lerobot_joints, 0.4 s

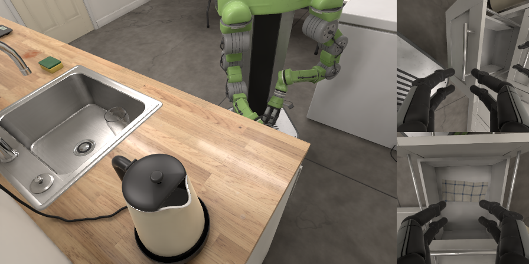R joints 4 -28 72 67 123 145 74, 439 -220 516, -1 0 -100, 71 71 0, 61, tips 18 -39 147, 18 39 147, -18 39 147, -18 -39 147. L joints -72 -47 24 131 137 92 0, 226 -42 508, 40 -40 -82, 58 -58 57, 30, tips 18 23 147, 18 -23 146, -18 -23 146, -18 23 147. Torso joints 351. Camera 1114 -477 1511, -67 4 -74, 15 98 -9
{"right_j1.pos": 3.7, "right_j2.pos": -28.0, "right_j3.pos": 71.8, "right_j4.pos": 67.2, "right_j5.pos": 122.6, "right_j6.pos": 144.9, "right_j7.pos": 73.7, "right_grip.pos": 49, "right_thumb_x.pos": 18.5, "right_thumb_y.pos": -38.6, "right_thumb_z.pos": 146.8, "right_index_x.pos": 18.4, "right_index_y.pos": 38.8, "right_index_z.pos": 146.8, "right_middle_x.pos": -18.4, "right_middle_y.pos": 39.1, "right_middle_z.pos": 146.7, "right_ring_x.pos": -18.4, "right_ring_y.pos": -39.5, "right_ring_z.pos": 146.5, "left_j1.pos": -72.4, "left_j2.pos": -47.2, "left_j3.pos": 23.9, "left_j4.pos": 131.3, "left_j5.pos": 137.1, "left_j6.pos": 91.6, "left_j7.pos": -0.4, "left_grip.pos": 23, "left_thumb_x.pos": 18.5, "left_thumb_y.pos": 22.8, "left_thumb_z.pos": 146.9, "left_index_x.pos": 18.4, "left_index_y.pos": -22.8, "left_index_z.pos": 146.3, "left_middle_x.pos": -18.4, "left_middle_y.pos": -23.0, "left_middle_z.pos": 146.5, "left_ring_x.pos": -18.4, "left_ring_y.pos": 22.6, "left_ring_z.pos": 146.7, "t1.pos": 351.1}

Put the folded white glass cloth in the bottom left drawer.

{"done": true}
